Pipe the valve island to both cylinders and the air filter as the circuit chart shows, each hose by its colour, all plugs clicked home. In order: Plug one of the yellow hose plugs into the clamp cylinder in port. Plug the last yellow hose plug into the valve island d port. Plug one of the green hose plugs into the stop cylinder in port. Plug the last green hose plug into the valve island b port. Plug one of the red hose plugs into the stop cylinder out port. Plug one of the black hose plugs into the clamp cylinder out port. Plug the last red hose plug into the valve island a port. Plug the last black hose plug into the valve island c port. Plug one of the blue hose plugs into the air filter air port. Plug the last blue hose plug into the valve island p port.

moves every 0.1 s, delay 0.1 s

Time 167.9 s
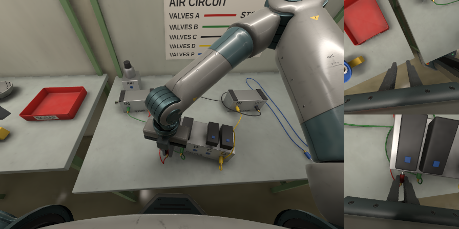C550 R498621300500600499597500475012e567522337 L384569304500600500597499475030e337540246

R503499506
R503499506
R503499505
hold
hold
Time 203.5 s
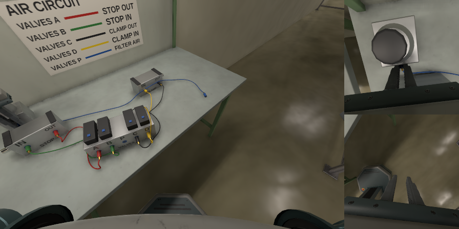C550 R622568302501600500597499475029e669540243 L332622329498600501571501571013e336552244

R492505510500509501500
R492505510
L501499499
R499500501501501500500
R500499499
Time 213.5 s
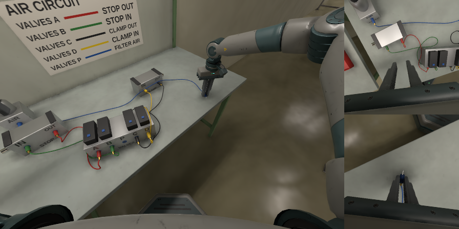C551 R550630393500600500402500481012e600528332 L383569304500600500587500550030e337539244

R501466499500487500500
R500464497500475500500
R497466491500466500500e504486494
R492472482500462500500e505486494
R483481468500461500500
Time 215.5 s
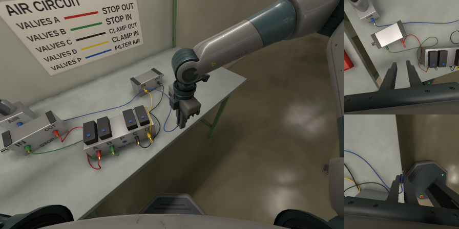C550 R509613325500600500552500415012e587512331 L383569304500600500587500550030e337539244

R455500454499464501500e442501508
R452499456499464501500
R450499460499465501500
R450499464499466501500
R454499473500470501500
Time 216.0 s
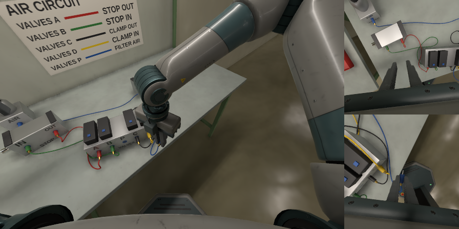C550 R487613303500600499591499459012e556513334 L384569304500600500587500550030e337538244

R460499480500475501500
R471500488500482501500
R480500493500487500500
R485500496500490500500e483502497
R483500497500489501500
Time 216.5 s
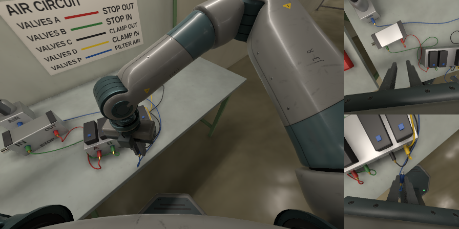C550 R473613296501600499600499490012e542516333 L384569304500600500587500550030e337538244

R477504498500483501500
R473509501500476501500
R474515507501471500500
R480519512501470500500
R487518513501475501500
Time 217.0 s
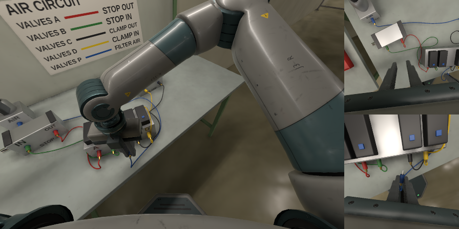C550 R462616297501600499597500522012e534523333 L384568304500600500587500550030e337538244

R493514511500482501500
R497508506500490501500
hold
hold
hold
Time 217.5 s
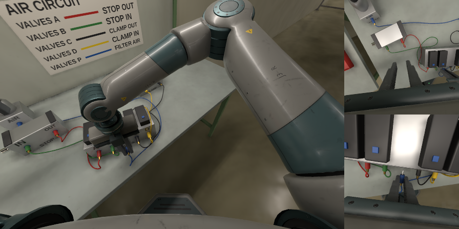C550 R459621301500600499591500542012e533527334 L384568304500600500587500550030e337538244

hold
R498499502
R496499504
R495499506
R496499506
R497499505
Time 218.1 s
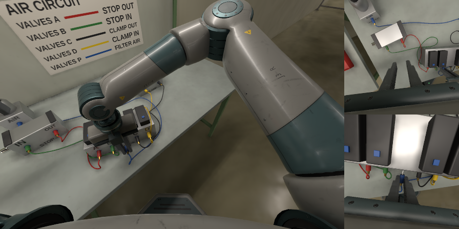C550 R458621303500600499591500542012e532528334 L384568304500600500587500550030e337538244

R498499505
R498499505
R498499506
hold
hold
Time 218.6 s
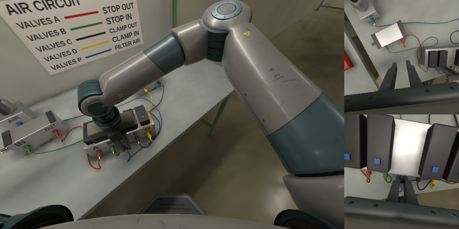C550 R457621305500600499591500542012e532528334 L384568304500600500587500550030e337538244

R500499502501500500500
hold
hold
R497500508
R495501513
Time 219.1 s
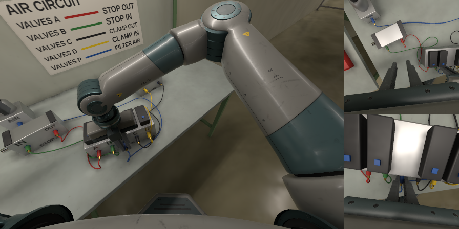C550 R456621305501600499591500542012e532529335 L384568304500600500587500550030e337538244

R495501513
R496501511
hold
R498501505
R500500502
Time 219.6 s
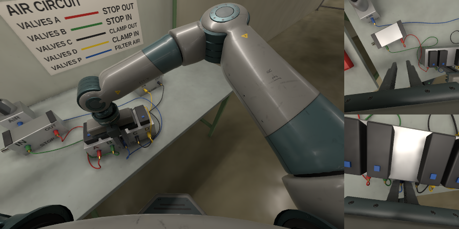C550 R455621308501600498591500543012e531529335 L384568304500600500587500550030e337538245

R502500498
R502500497
hold
R502499497
hold
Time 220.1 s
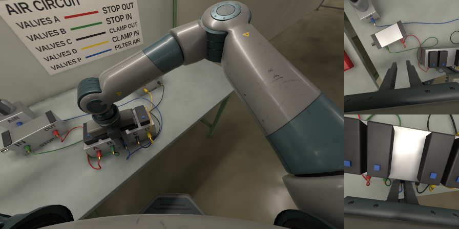C550 R456621307500600500591500542012e532529334 L384569304500600500587500550030e337538244

hold
R502499497499500500517
Re498498499
hold
hold
R501498499
